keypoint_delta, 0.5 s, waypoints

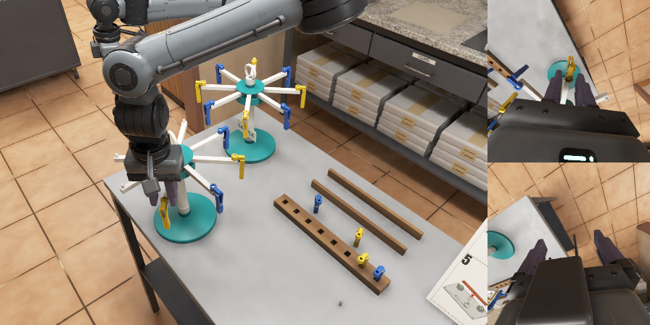R -371 570 961, -9 100 -3, -39 0 92, 94. L -161 566 510, 1 100 5, -100 1 2, 28. Base. Camera 1594, 0 68 73, 100 0 0

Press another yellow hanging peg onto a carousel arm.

R500500500 L533473520500499500500499498 B500500500
